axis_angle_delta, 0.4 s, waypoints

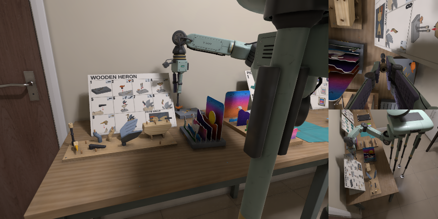R 693 151 190, 0 0 -100, 99 14 0, 12. Base. Camera -156 398 364, 93 -19 -31, -20 -98 1

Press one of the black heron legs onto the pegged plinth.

position: 8.5 -7.8 -2.8; rotation: 0.01 -0.02 1.00 0.5; gripper: 0.7
